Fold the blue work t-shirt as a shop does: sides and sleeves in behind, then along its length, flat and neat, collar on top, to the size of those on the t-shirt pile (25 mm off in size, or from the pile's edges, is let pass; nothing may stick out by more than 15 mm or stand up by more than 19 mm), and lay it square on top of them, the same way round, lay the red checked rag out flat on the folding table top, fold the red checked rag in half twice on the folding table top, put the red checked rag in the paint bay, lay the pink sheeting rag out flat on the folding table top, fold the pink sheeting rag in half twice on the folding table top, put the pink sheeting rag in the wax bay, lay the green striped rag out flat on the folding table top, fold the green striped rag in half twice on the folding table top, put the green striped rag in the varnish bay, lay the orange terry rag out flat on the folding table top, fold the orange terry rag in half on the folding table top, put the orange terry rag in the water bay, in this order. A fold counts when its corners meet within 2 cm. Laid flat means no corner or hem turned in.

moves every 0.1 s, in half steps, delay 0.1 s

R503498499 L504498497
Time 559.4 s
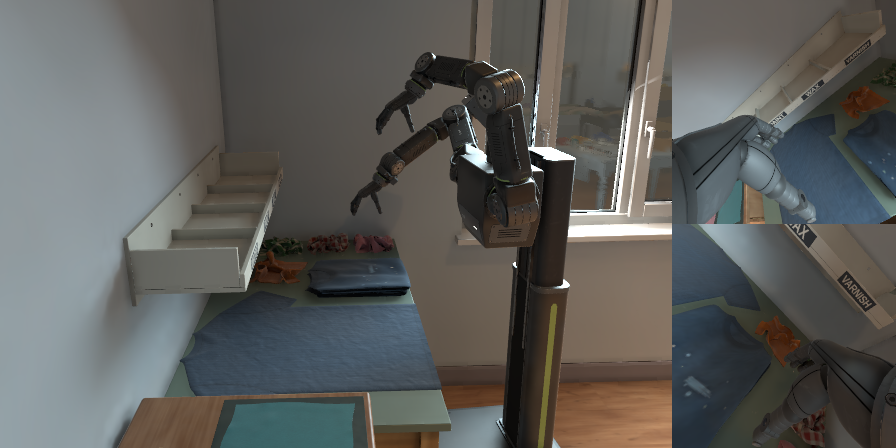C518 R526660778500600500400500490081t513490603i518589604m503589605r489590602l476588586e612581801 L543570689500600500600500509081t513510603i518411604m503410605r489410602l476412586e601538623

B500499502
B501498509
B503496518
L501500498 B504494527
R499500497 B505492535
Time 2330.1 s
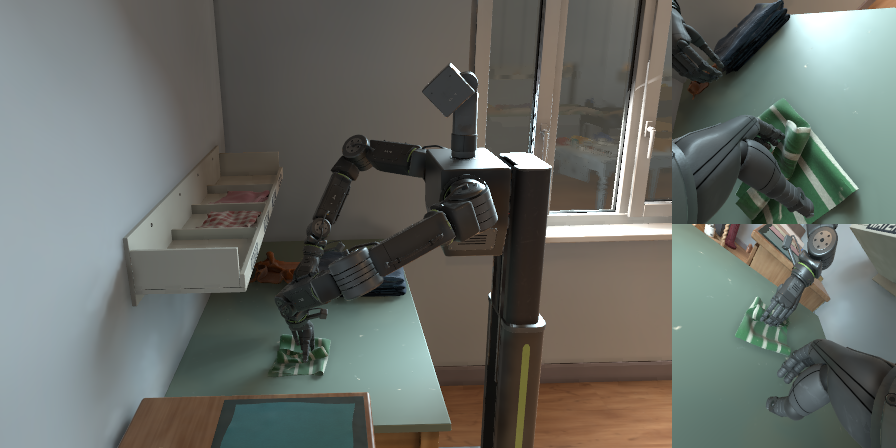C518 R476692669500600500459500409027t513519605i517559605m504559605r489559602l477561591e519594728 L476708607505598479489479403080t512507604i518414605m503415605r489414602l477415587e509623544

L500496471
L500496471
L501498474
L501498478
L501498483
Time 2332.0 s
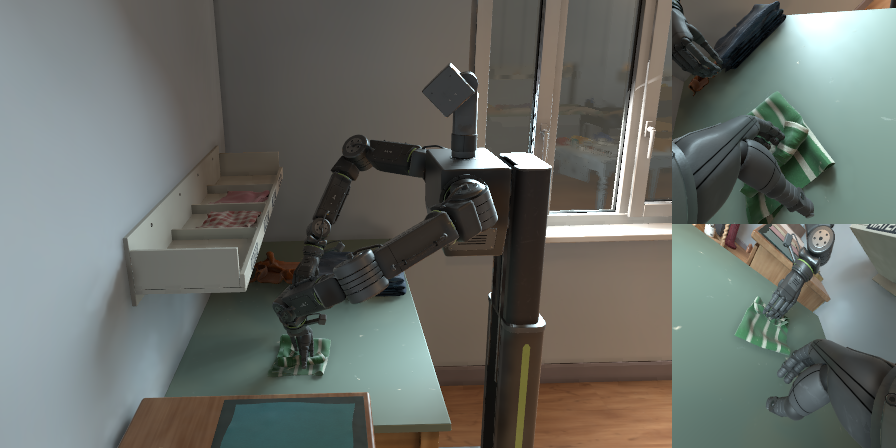C518 R476692669500600500459500409027t513519605i517559605m504559605r489559602l477561591e519594728 L475708600505598478489479403081t512507604i518414605m504414606r489414602l477415587e511623539

L501500483
L501500478
L500500476
L501500474
L501498474e502494490
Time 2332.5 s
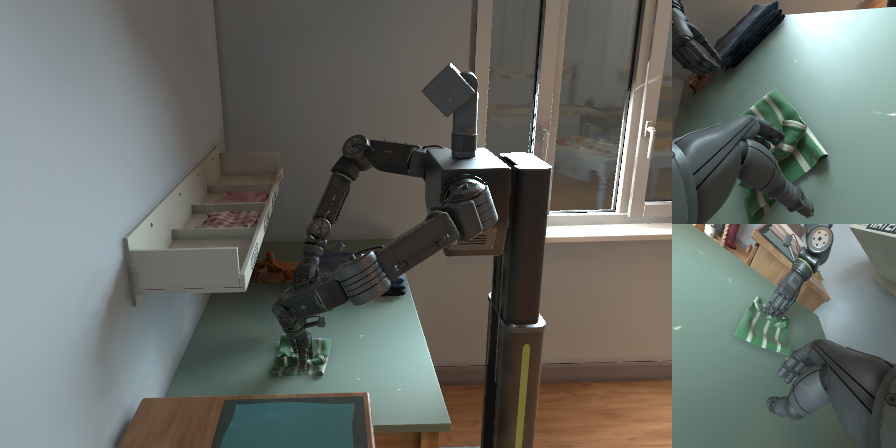C518 R476692669500600500459500409027t513519605i517559605m504559605r489559602l477561591e519594728 L475708596505598479489479403081t512507604i518414605m504414606r489414602l477415587e513623536

L501498474
L501498474
L500500476
L500500476
L500500476
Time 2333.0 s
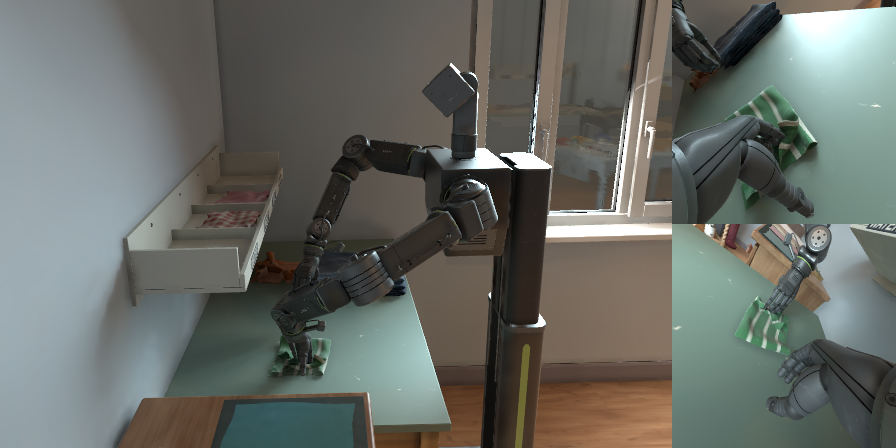C518 R476692669500600500459500409027t513519605i517559605m504559605r489559602l477561591e519594728 L475708591505598479489479403080t512507604i518414605m504414606r489414602l477415587e514622533

L501498474
L501498474
L501498474
L501498474
L501498474
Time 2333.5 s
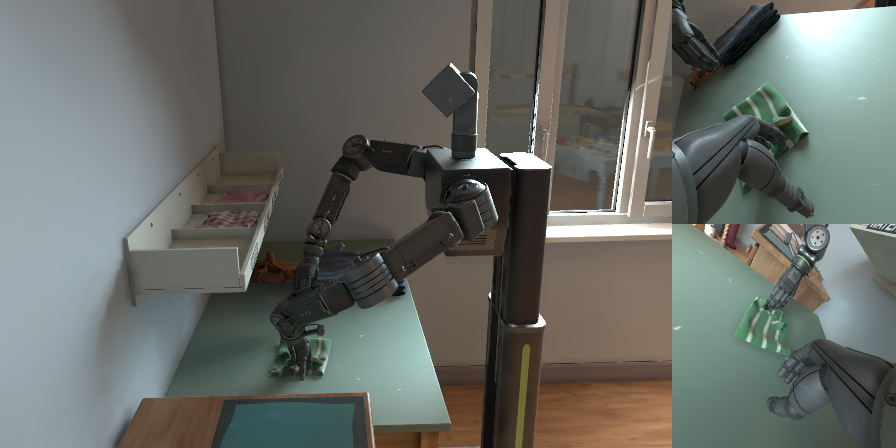C518 R476692669500600500459500409027t513519605i517559605m504559605r489559602l477561591e519594728 L475708586505598478489479403080t512507604i518415605m504414606r489414602l477415587e516622530

L500498476
L500498476
L501498478
L502498481
L503498488
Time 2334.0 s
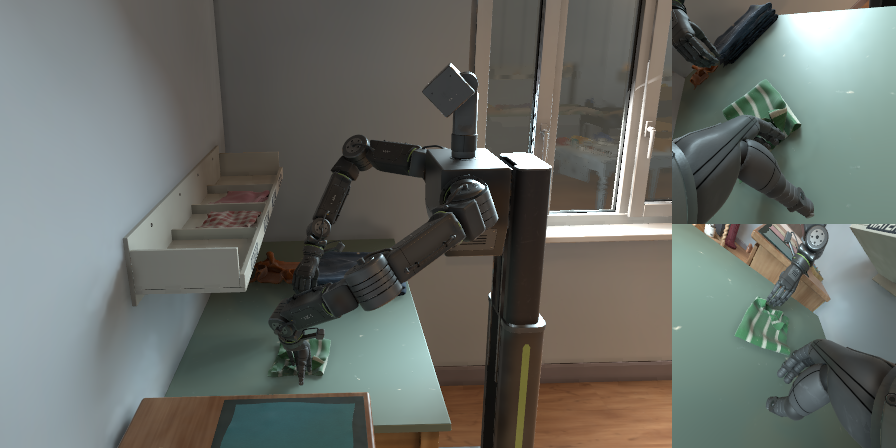C518 R476692669500600500459500409027t513519605i517559605m504559605r489559602l477561591e519594728 L475708581505598479489479403080t512507604i518415605m504414606r489414602l477415587e517621528

L503498493
hold
hold
L501498498
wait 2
L501498494t500496500i500505500m500502499r500503500
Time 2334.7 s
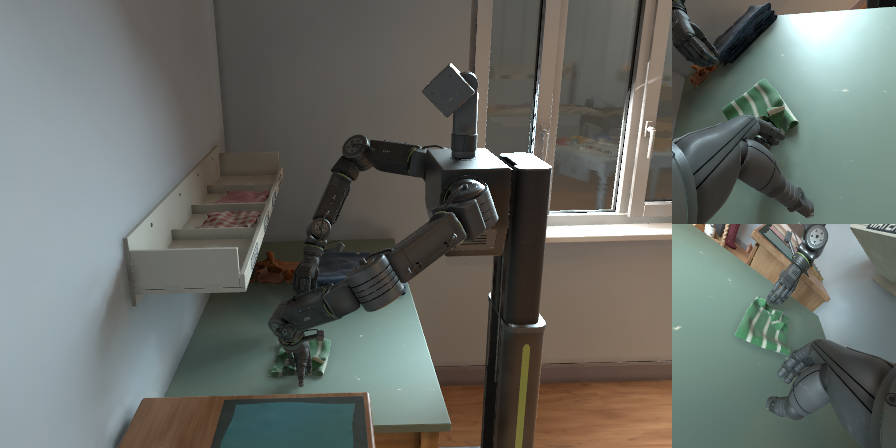C518 R476692669500600500459500409027t513519605i517559605m504559605r489559602l477561591e519594728 L475708580505598478489479403080t512507604i518415605m504414606r489414602l477415587e518621528

L501496487t500495500i500506500m500508499r500509500l500505502
L499490478t500495500i500506500m500510500r500505500l500507503
L500484471499498502500t500495500i500505500m500506500r500505500
L500474476503490504500t500495500i500504500m500504500r500504500e507480479
L500468485505480503500m500501500e514478474
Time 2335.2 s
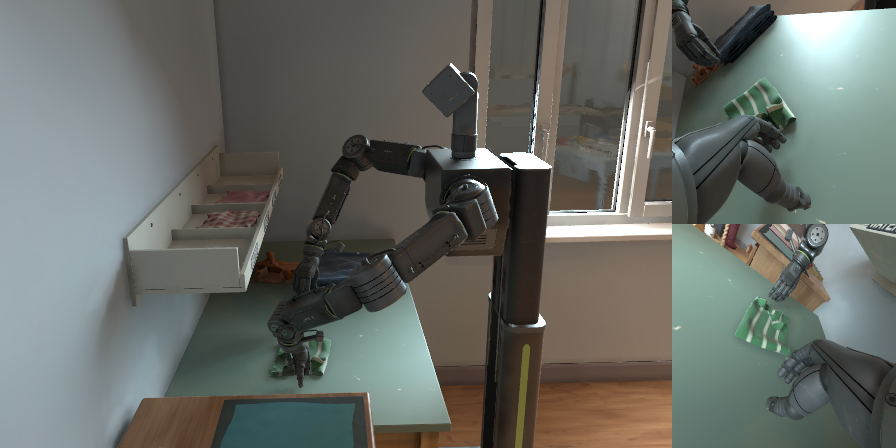C518 R476692669500600500459500409027t513519605i517559605m504559605r489559602l477561591e519594728 L474706575504598479491479403064t512500605i518423605m504423605r489422602l477422590e519620525

L502466492509472504500t501489500i500506500m500504500e518480471
L503470495510468502500t500499500i500501500m500501500
L502472496512466503500i500499500
L501476498511466505500
L501476498509466504500
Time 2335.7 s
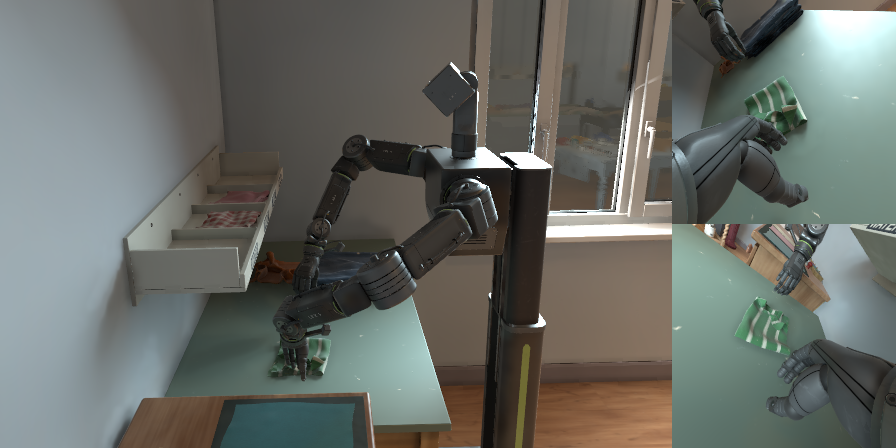C518 R476692669501600500459500409027t513519605i517559605m504559605r489559602l477561591e519594728 L474700574506599486513486402059t513496605i518425605m504425605r489424602l477422590e524616518

L501476498509466504500
L500476500509466504500
L500478500509466504500
L498480504506466505500
L497480505506466505500
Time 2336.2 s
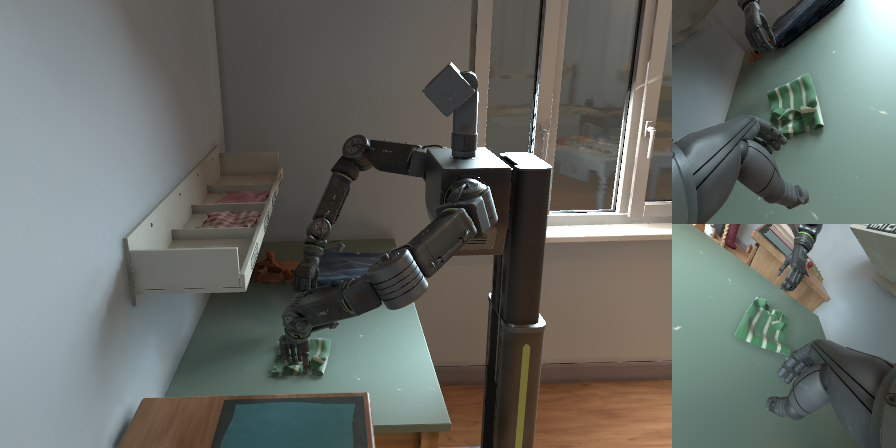C518 R476692669501600500459500409027t513519605i517559605m504559605r489559602l477561591e519594728 L474695574505600493537492407060t512497604i518424605m504425605r489424602l477422590e528613513

L495480506506466505500e504480491
L494480508506466505500
L493482510504466506500
L492482512504466506500
L492484512504468506500
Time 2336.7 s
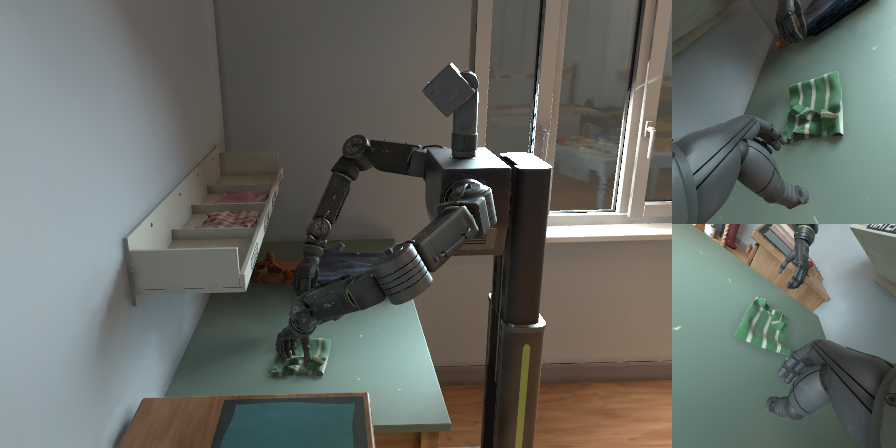C518 R476692669501600500459500409027t513519605i517559605m504559605r489559602l477561591e519594728 L472692576502600497559497419060t512497604i518424605m504425605r489424602l477422590e529610512

L493488510505472504500
L494492508503478504500
L497494505501484503500
L498496504
hold
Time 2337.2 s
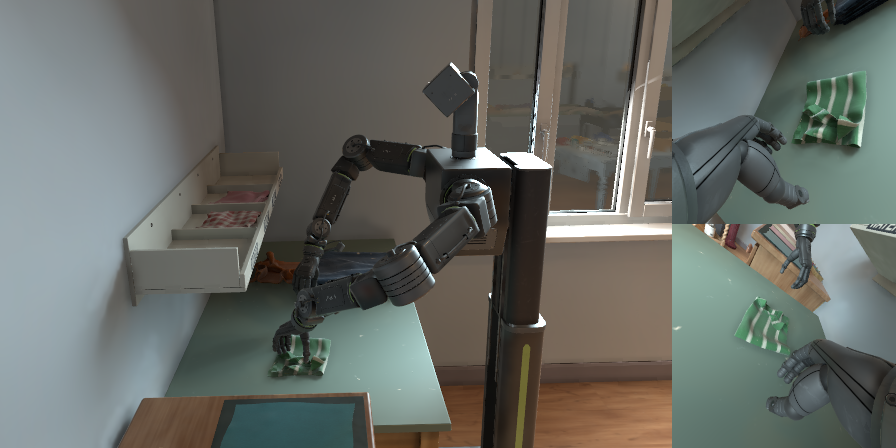C518 R476692669500600500459500409027t513519605i517559605m504559605r489559602l477561591e519594728 L470690577500600499570499429060t512497604i518424605m504425605r489424602l477422590e530611511

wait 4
L504498502
hold
L504500502
hold
hold
L502498501
hold
Lt500502500i500498500m499497500r500497500l500498500
L502498505500504500500t500508500i500492500m499491500r500492500l500494498
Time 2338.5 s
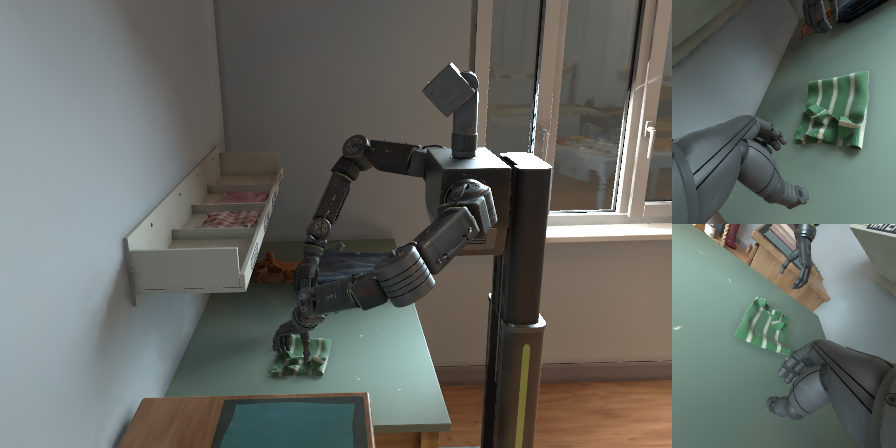C518 R476692669500600500459500409027t513519605i517559605m504559605r489559602l477561591e519594728 L470690578500600499571500429062t512498605i518423605m503423605r489423602l476421590e530611511

L504500511500508500500t500510500i500493501m500490500r500491500l500493497
L503500517499514497500r500493500
L505502522497520496500i500497500
L504502530498526495500m500499500
L503504537496532494500
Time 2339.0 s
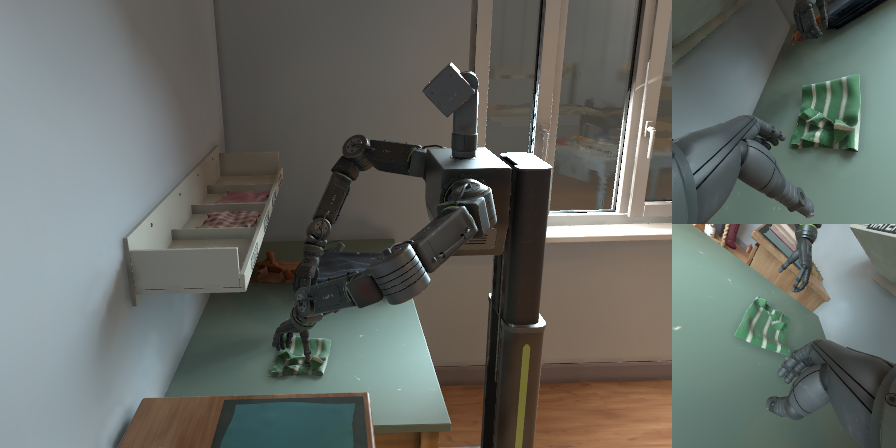C518 R476692669500600500459500409027t513519605i517559605m504559605r489559602l477561591e519594728 L470690581502600498563498422080t512507604i518415606m504415605r489414602l476415587e527610514

L502504538496534494500
L504504539496536494500
L503504541496536494500
L504506544495536496500e463508542
L503508541495536496500
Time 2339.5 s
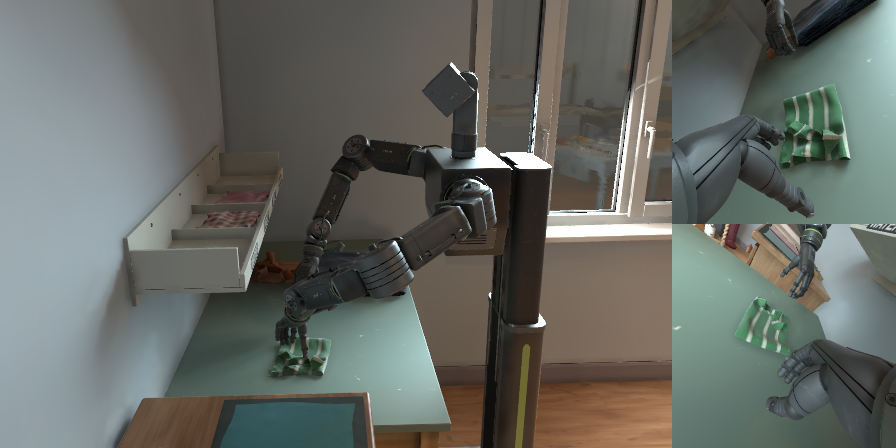C518 R476692669500600500459500409027t513519605i517559605m504559605r489559602l477561591e519594728 L471692590505600494539492408080t512507604i518415605m503414605r489414602l476415587e520611521

L503508541493536497500
L501508540493536497500
L501508540493536497500
L497506540495536497500
L495506540495536497500
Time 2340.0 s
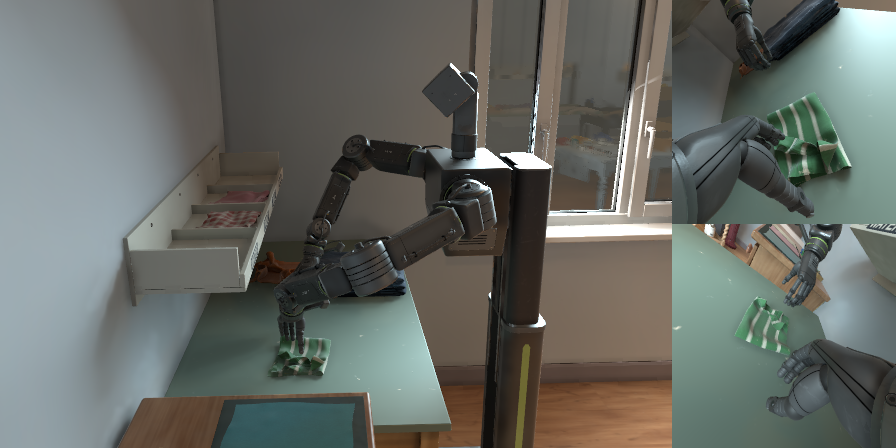C518 R476692669500600500459500409027t513519605i517559605m504559605r489559602l477561591e519594728 L470694599506599488513487402080t512507604i518415605m503414605r489414602l476415587e514614530

L492506540494536499500
L492506540492536498500
L492506540492536498500
L490508540492536498500
L489514543494536499500
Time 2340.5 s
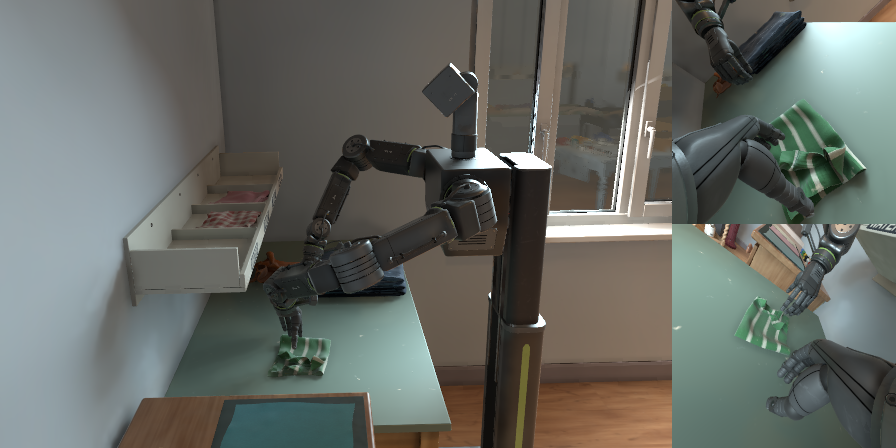C518 R476692669500600500459500409027t513519605i517559605m504559605r489559602l477561591e519594728 L468695606504598482490482402080t512507604i518415605m503414605r489414602l476415587e508617542

L489522543494534499500e478520580
L492536540496526500500e484524576
L496548531496516500500
L500552520
L501548507
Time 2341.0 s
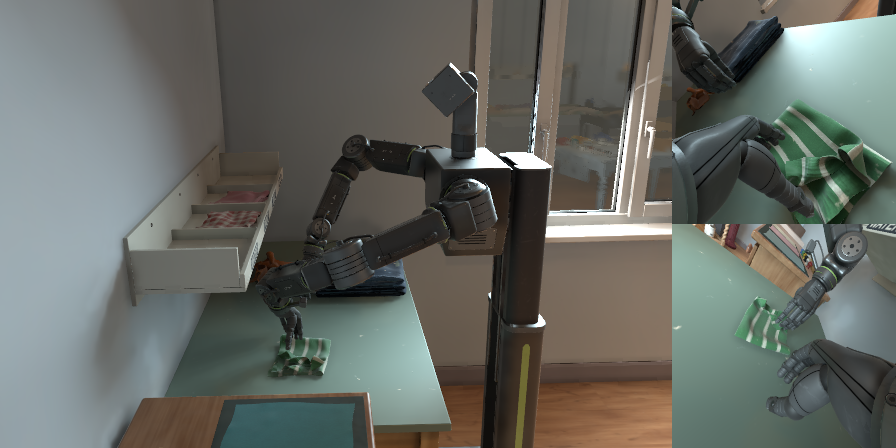C518 R476692669500600500459500409027t513519605i517559605m504559605r489559602l477561591e519594728 L466703614501598478473479406080t512507604i518415605m503414605r489414602l476415587e505623556

L500536496
L500526491
hold
hold
hold
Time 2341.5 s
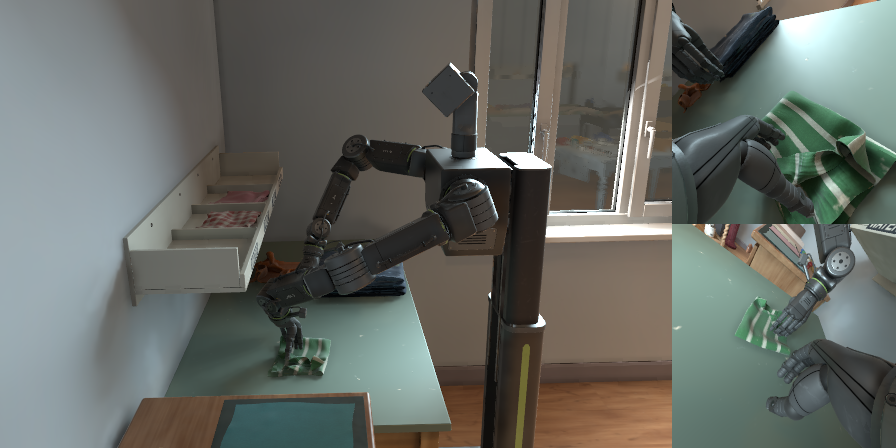C518 R476692669500600500459500409027t513519605i517559605m504559605r489559602l477561591e519594728 L466709613501598478473479406080t512507604i518415605m503414605r489414602l476415587e506626558

hold
hold
hold
L502498496
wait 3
L502498496
L502500492
L500500487
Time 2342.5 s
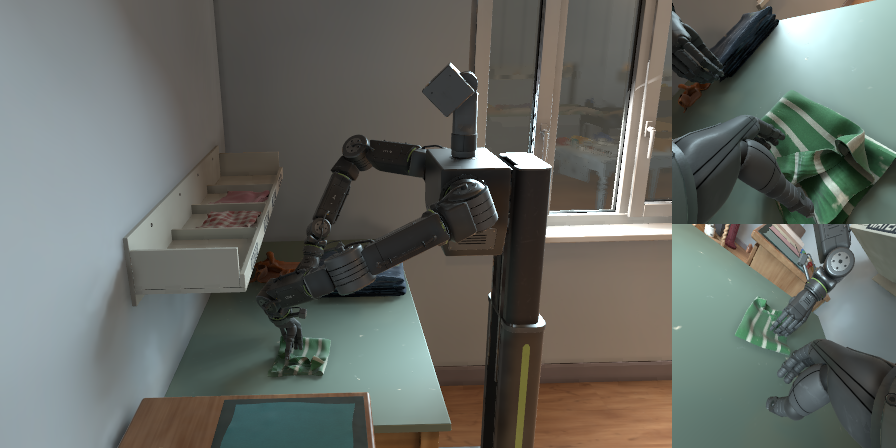C518 R476692669500600500459500409027t513519605i517559605m504559605r489559602l477561591e519594728 L466709613501598478473479406080t512507604i518415605m503414605r489414602l476415587e506626558

L497502483
L496502480
L495502478
L495500473
L494498471
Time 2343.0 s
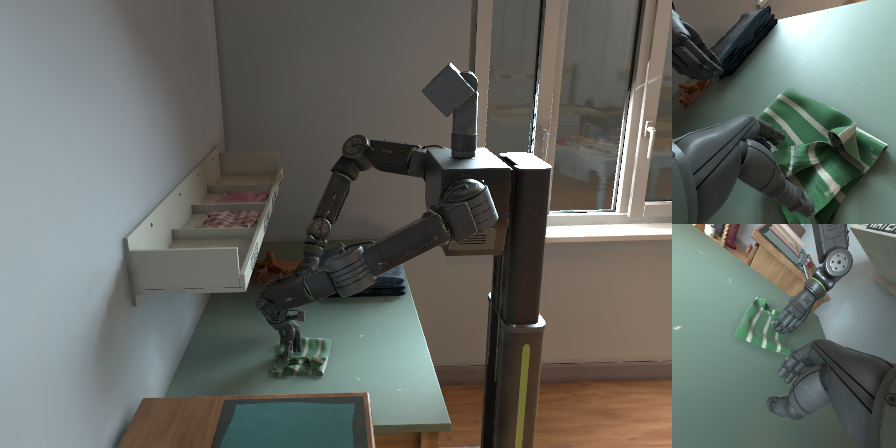C518 R476692669500600500459500409027t513519605i517559605m504559605r489559602l477561591e519594728 L464709609501598478473479406080t512507604i518415605m503414605r489414602l476415587e507627556

L494498471
L495498473
L494498475
L494498475
L492498474
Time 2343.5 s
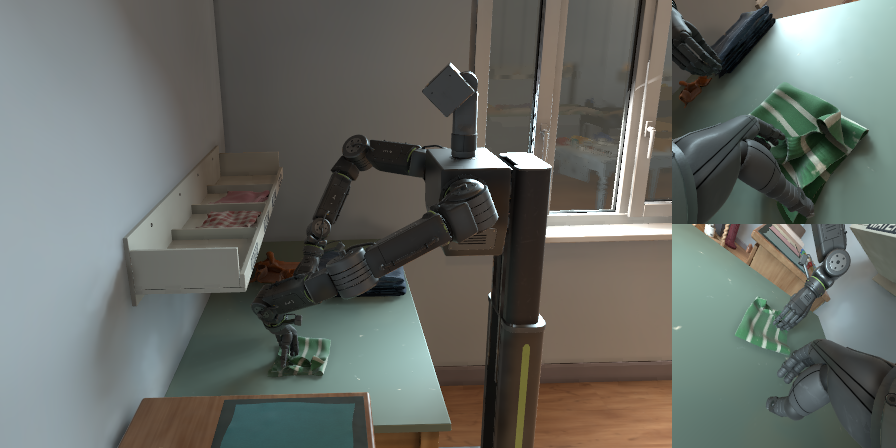C518 R476692669500600500459500409027t513519605i517559605m504559605r489559602l477561591e519594728 L463709604501598478473479406080t512507604i518415605m503414605r489414602l476415587e507627554

L492498474
L493498472
L493498472
L493498472
L493498472e498496499
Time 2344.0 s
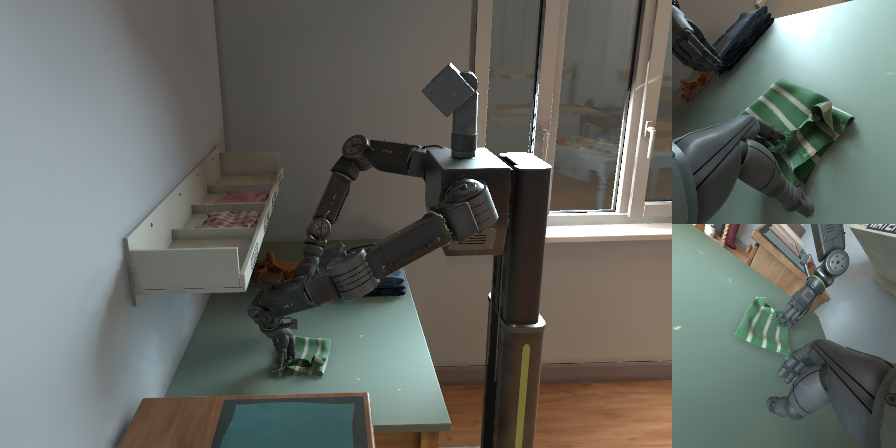C518 R476692669500600500459500409027t513519605i517559605m504559605r489559602l477561591e519594728 L461709598501598478473479406080t512507604i518415605m503414605r489414602l476415587e508627552

L494496475
L494496480
L496496485
L498498490
L501498494
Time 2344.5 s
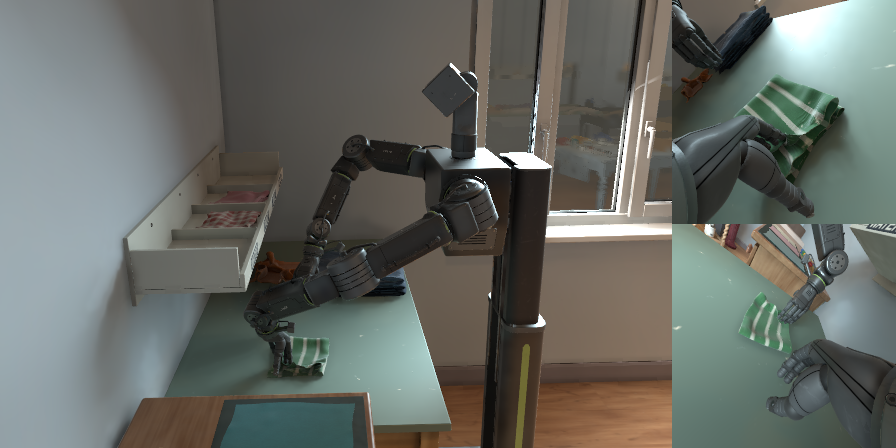C518 R476692669500600500459500409027t513519605i517559605m504559605r489559602l477561591e519594728 L459709594501598478473479406080t512507604i518415605m503414605r489414602l476415587e508626551

hold
hold
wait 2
L500498496
L499498493
L498498490
